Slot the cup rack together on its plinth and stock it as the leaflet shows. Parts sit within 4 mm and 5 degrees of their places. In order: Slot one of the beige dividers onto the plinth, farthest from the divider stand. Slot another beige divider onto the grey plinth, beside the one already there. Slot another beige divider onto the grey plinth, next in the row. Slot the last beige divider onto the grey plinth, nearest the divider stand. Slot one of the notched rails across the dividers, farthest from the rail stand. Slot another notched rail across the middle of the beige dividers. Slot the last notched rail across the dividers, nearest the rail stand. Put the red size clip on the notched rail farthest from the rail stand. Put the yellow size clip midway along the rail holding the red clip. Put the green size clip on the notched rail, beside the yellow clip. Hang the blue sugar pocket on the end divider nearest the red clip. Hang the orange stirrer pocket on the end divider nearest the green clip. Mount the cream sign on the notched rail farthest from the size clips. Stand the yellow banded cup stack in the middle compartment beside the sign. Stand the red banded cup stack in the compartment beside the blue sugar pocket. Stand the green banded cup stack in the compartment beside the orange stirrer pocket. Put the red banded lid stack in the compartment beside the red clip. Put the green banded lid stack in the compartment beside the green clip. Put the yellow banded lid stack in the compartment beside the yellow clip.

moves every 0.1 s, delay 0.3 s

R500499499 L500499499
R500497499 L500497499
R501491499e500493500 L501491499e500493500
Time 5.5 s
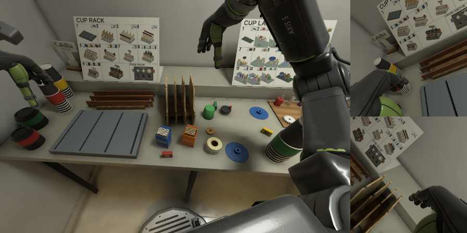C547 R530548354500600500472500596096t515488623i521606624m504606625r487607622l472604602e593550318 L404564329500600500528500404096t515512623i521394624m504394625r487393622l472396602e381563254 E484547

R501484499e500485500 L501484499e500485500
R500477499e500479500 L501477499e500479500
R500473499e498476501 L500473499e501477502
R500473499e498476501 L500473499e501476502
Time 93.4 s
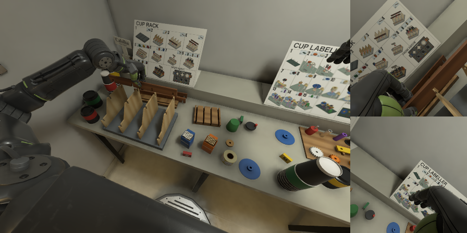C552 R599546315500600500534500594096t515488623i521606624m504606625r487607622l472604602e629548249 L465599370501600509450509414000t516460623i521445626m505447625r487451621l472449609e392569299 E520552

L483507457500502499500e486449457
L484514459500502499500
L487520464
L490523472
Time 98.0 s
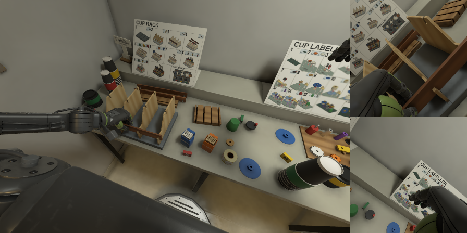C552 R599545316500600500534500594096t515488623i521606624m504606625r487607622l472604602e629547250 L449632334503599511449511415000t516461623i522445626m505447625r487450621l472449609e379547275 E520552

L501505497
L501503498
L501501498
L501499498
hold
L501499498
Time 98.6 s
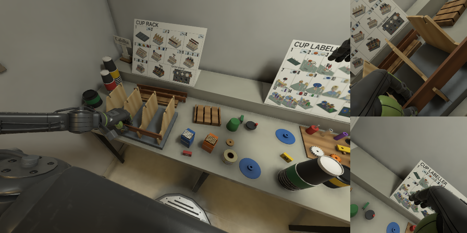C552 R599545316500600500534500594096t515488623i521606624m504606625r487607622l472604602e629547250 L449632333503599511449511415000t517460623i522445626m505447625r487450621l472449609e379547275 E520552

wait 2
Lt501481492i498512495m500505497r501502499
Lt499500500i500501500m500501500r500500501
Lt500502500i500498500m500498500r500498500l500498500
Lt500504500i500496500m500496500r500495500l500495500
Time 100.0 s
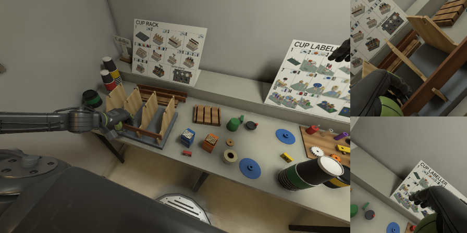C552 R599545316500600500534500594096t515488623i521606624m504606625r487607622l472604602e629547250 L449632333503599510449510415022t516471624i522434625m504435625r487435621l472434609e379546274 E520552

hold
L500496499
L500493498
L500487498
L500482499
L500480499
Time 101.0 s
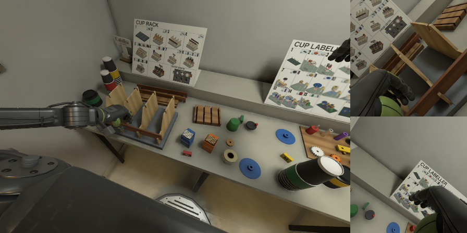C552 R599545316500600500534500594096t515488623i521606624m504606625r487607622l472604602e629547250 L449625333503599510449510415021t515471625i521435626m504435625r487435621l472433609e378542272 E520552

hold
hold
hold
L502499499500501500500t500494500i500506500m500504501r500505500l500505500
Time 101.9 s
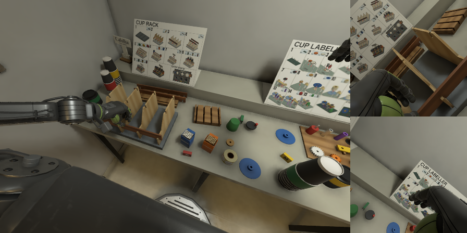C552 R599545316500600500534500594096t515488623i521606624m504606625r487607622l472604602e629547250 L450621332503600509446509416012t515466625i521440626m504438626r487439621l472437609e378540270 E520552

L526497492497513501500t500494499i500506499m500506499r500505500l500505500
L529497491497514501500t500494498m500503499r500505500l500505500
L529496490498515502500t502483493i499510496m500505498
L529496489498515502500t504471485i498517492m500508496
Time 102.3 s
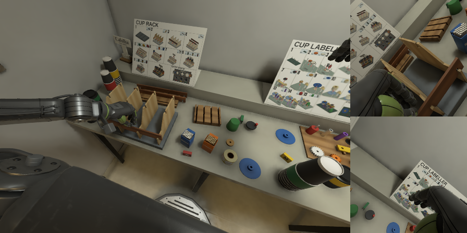C552 R599545316500600500534500594096t515488623i521606624m504606625r487607622l472604602e629547250 L458621330503600506435506424000t515460625i521447626m504445626r487445622l472443609e379543274 E520552

L526496490498513501500t506464479i497522489m500510495
L522497492498510501500
L517500494498508501500
L512503495499506500500t507470481i497522489m502509495
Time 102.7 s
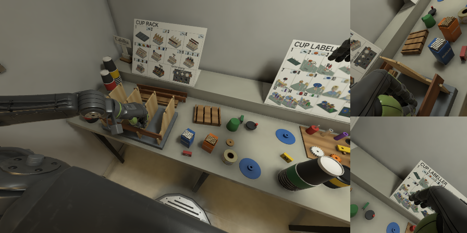C552 R599545316500600500534500594096t515488623i521606624m504606625r487607622l472604602e629547250 L470620326501600502420502440000t514454622i520448626m504449624r487449622l472447609e381553282 E520552

L507507497
L502510498500501500500i497522489
L501509499
L500507499
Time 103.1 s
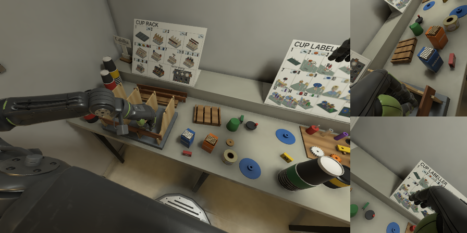C552 R599545316500600500534500594096t515488623i521606624m504606625r487607622l472604602e629547250 L477620324500600500414500449000t514450621i522449626m503449624r487449621l472447609e384562287 E520552

L500505499
L500504499
L500503499
L500503499
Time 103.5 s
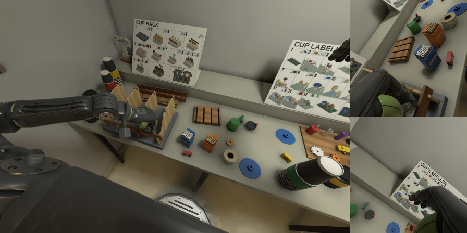C552 R599545316500600500534500594096t515488623i521606624m504606625r487607622l472604602e629547250 L477624324500600499414500449000t514450621i522448626m504449624r487449621l472447609e385564288 E520552

L500503499
L500503499
L500503499
L500503499
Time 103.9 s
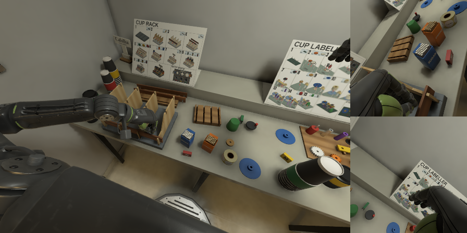C552 R599545316500600500534500594096t515488623i521606624m504606625r487607622l472604602e629547250 L477626324500600500414500449000t514450621i521448626m504449624r487449621l472447609e385565288 E520552

L500502499
L500501499
hold
hold
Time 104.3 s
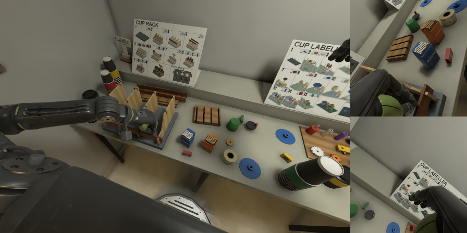C552 R599545316500600500534500594096t515488623i521606624m504606625r487607622l472604602e629547250 L477628324500600500414500449000t514450621i521448626m504449624r487449621l472447609e385566288 E520552

hold
L500496499t506474485i498520491m501507496r500499500l500499500
L500491499t503492495i499506497m500499499r500494500l499494500
L499484499t502513502i500493500m500491501r500489500l500489500
L499477498t501521503i500488500m500491500
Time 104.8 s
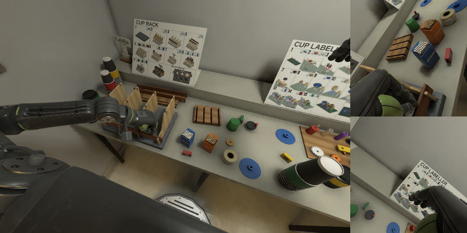C552 R599545316500600500534500594096t515488623i521606624m504606625r487607622l472604602e629547250 L477628324500600499414500449000t514450621i521448626m504449624r487449621l472447609e385566288 E520552

L499469498i500487501m500490501r500491500l500492500
L500462501i500493500m500493501l500495500
L500460508500498500500
L500462517501495500500m500498500
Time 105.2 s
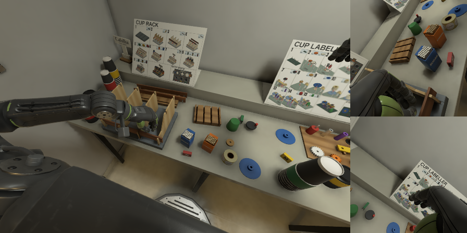C552 R599545316500600500534500594096t515488623i521606624m504606625r487607622l472604602e629547250 L477621323500600500414500449009t515464623i521439626m504441625r487439621l472437609e384563288 E520552

L500474531502492501500
L500488543502490501500e514515520
L500497549502489501500
L500499549503489501500
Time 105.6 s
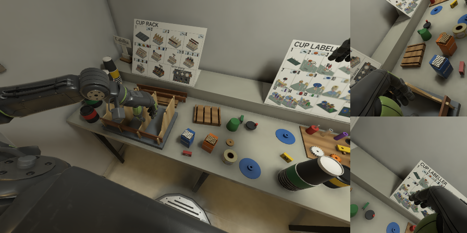C552 R599545316500600500534500594096t515488623i521606624m504606625r487607622l472604602e629547250 L477605329500600501416501445021t515471624i521435626m504436625r487435621l472433609e384560289 E520552

L500499547504489501500
L500499546504489501500
L500499546504489501500
L500500547504488501500
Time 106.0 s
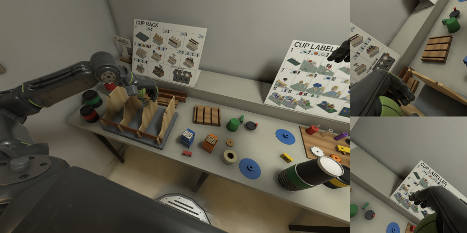C552 R599545316500600500534500594096t515488623i521606624m504606625r487607622l472604602e629547249 L477604347499600503425501434021t515471624i521435626m504435625r487435621l472433609e391568297 E520552

L500500547504488501500e523507520
L499501547503489501500
L498501547504489501500
L499505546504489501500
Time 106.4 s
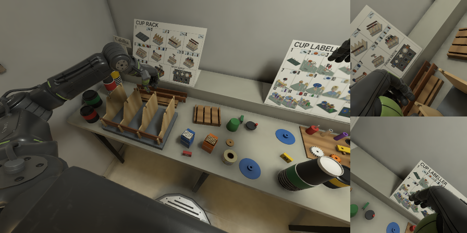C552 R599545315500600500534500594096t515488623i521606624m504606625r487607622l472604602e629547250 L476604370496600507439504421021t515471624i521435626m504435625r487435621l472433609e400574306 E520552

L501517539503492501500
L503530531503494501500
L504540522
L504543515
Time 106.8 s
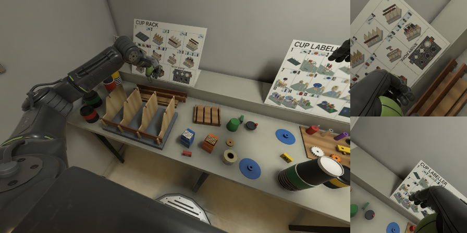C552 R599545315500600500534500594096t515488623i521606624m504606625r487607622l472604602e629547249 L476606391494599510452506413021t515471624i521435626m504435625r487435621l472433609e410576314 E520552

L504540509
L503533506
L501527503
L500521501
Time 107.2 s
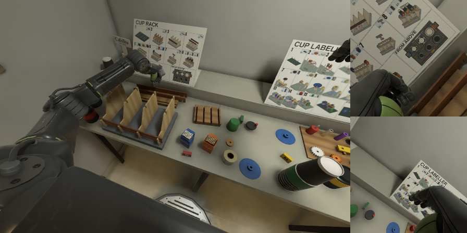C552 R599545315500600500534500594096t515488623i521606624m504606625r487607622l472604602e628547249 L477620399493599511455507411021t515471624i521435626m504435625r487435621l472433609e418582316 E520552

L500515500
L500508500
L500504499
hold
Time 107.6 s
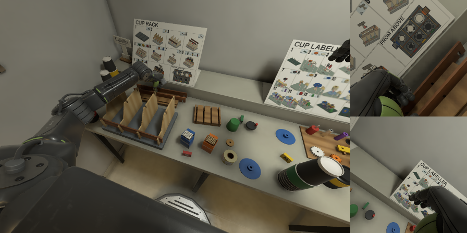C552 R599545315500600500534500594096t515488623i521606624m504606625r487607622l472604602e629547249 L478634401493599512455507411021t515471624i521435626m504435625r487435621l472433609e421587316 E520552

hold
hold
L500501499t500496499i500503499m500501500r500504500l500504500
L500505498t501485496i499509498m500504499
L500509498t501495499i500504499m500501500
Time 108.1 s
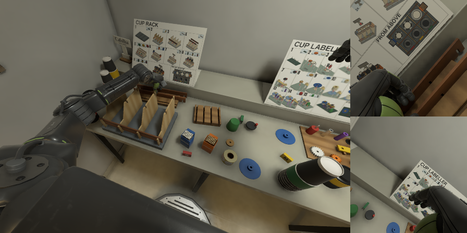C552 R599545315500600500534500594096t515488623i521606624m504606625r487607622l472604602e629547249 L478636402492599512455507411021t515471624i521435626m504435625r487435621l472433609e422588315 E520552

L500510498t502485495i500508497m500504498e502501501
L500511498500499500500t500502501i501500500m500501500
L500511498t501492497i500505499m500504499r500503500l500502500
L500512497t500495499m500502500r500504500l500504500
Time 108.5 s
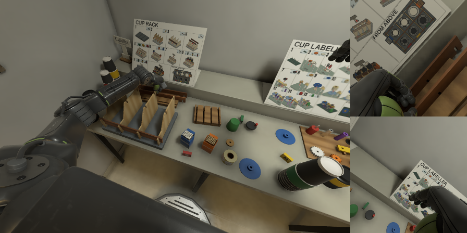C552 R599545315500600500534500594096t515488623i521606624m504606625r487607622l472604602e629547249 L478639401492599512455507411008t516462622i521441624m504438625r487438621l472437609e422589315 E520552

L500507499t501492497i499507498m500503499r500505500l500504500
L500504499t500492497i499508497l500504500
Lt500491497i499509497m500502499
Lt500494499i500508498m500501500r500501500
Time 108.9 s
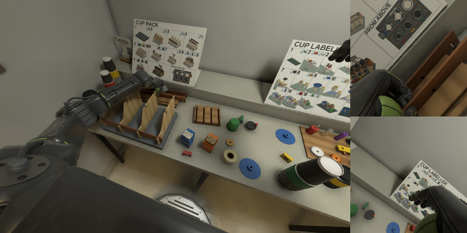C552 R599545315500600500534500594096t515488623i521606624m504606625r487607622l472604602e628547249 L478643401493599512456507411003t516459622i521441625m504441624r487441621l472439609e423590315 E520552

Lt500497499i500506498
L499501499499500500500t500495498i500508497
Lt501487494i499511495m500502499
Lt501485494i499511496m500502499
